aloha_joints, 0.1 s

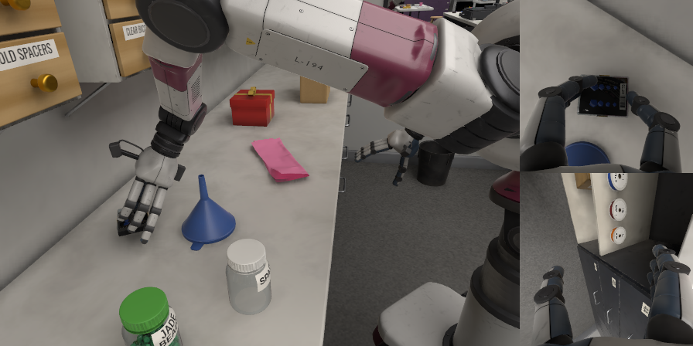R joints 99 44 47 116 -146 -28 62, 517 -139 800, 40 40 -82, 58 58 57, 126, tips 0 -76 145, 23 74 147, 0 74 147, -23 73 147. L joints 140 51 9 97 -101 -61 -154, 506 599 931, 6 57 -82, 97 -21 -8, 68, tips 0 40 145, 23 -22 144, 0 -46 147, -23 -80 144. Torso joints 210. Camera -140 656 1322, 77 -43 -47, -51 -86 -6
[2.435, 0.889, 0.152, 1.701, -1.771, -1.066, -2.685, 0.54, 0.000, 0.040, 0.145, 0.023, -0.022, 0.144, 0.000, -0.046, 0.147, -0.023, -0.080, 0.144, 1.729, 0.775, 0.819, 2.017, -2.555, -0.480, 1.082, 1.00, 0.000, -0.076, 0.145, 0.023, 0.074, 0.147, 0.000, 0.074, 0.147, -0.023, 0.073, 0.147, 0.210]

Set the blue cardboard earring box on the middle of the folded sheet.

[2.380, 0.795, 0.240, 1.653, -1.681, -1.105, -2.684, 0.42, 0.000, 0.012, 0.138, 0.023, -0.013, 0.141, 0.000, -0.007, 0.139, -0.023, -0.077, 0.145, 1.732, 0.775, 0.819, 2.019, -2.554, -0.481, 1.081, 1.00, 0.000, -0.075, 0.145, 0.023, 0.074, 0.147, 0.000, 0.074, 0.147, -0.023, 0.074, 0.147, 0.209]
